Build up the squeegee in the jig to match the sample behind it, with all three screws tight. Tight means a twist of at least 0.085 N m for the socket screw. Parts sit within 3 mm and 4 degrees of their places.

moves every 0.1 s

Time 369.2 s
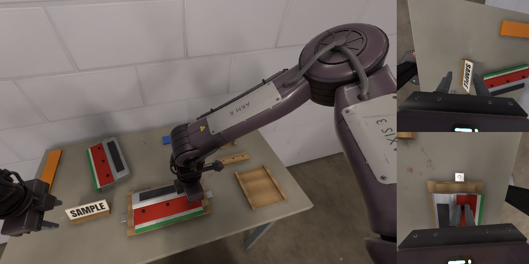C546 R494644312500600500538500408009e553528311 L401627292496599515472484595051e370554218

R501500499500554500500
R501500499500554500500
R501500499500554500500e505513503
R501500499500554500500
R501500499500554500500
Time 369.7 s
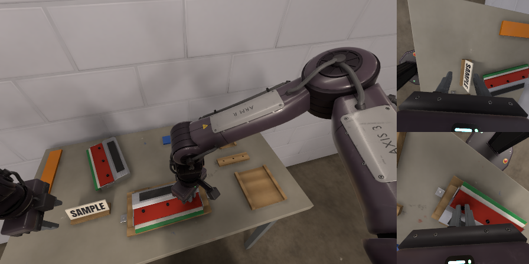C546 R494644312500600500432500426009e558537313 L401627292496599515472484595051e370554218

R501500499500554500500
R501500499501554500500
R501500499501554500500
R501500499500554500500e503513501
R501500499500554500500
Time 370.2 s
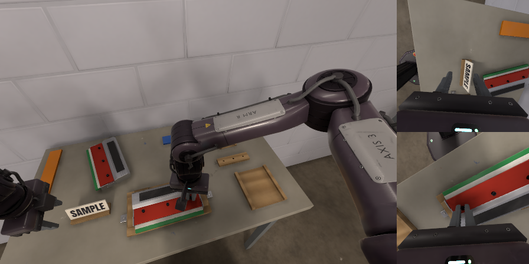C546 R494644312500600500402500520009e561545314 L401627292496599515472484595051e370554218

R501500499500554500500e503509501
R501500499500554500500e498502500
R501500499500554500500e498502500
R501500499500554500500e498499500
R501500499500554500500e498500500
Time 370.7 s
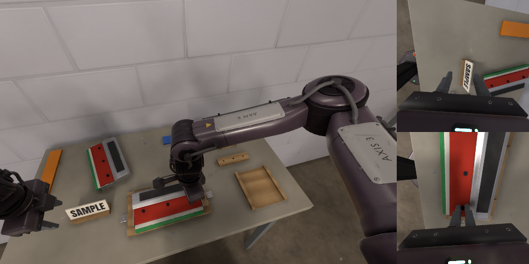C546 R494644312500600500467500595009e562547314 L401627292496599515472484595051e370554218

R501500499500554500500e498500500
R501500499500554500500e498500500
R501500499500554500500e499502500
R501500499500553500500e499500500 Le499497502
R501500499500554500500
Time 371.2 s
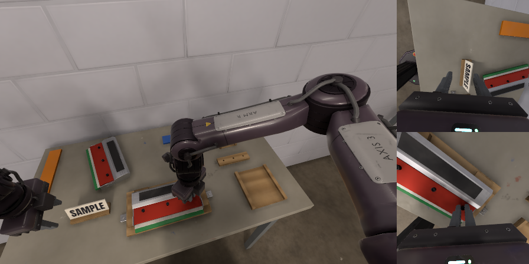C546 R494644313500600500564500577009e562547314 L401626292496599515472484595051e370554218

R501500499500550500514e502507501
R501500499500531500505
R501500499500511500500
hold
hold
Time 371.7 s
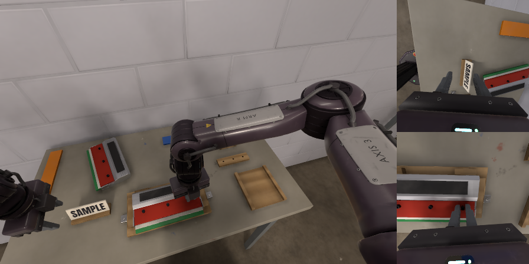C546 R494645313500600500593500538014e562550314 L401627292496599515472484595051e370554218

hold
hold
hold
R501499499501477500500
R501499499500454500500
R501499499500447500500e496487500
